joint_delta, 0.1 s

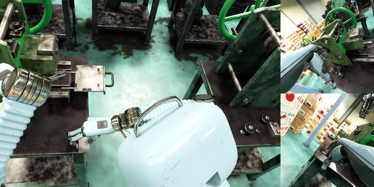R joints 20 61 -38 124 41 -22 10, 471 -71 10, 17 20 -96, 63 73 26, 51, tips 16 53 128, 25 122 127, 7 120 127, -10 63 59, -22 62 51. L joints 85 36 -26 109 38 -115 53, 610 51 340, 0 0 -100, -100 0 0, 108, tips 16 -23 126, 25 -155 127, 7 -155 127, -11 -156 122, -28 -156 103. Torso joints 255. Camera 141 185 919, 27 -54 -79, -77 -62 16

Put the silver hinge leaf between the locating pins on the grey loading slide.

R505498504505501491504485t500508500i500492499m500494500r500502498l500501499
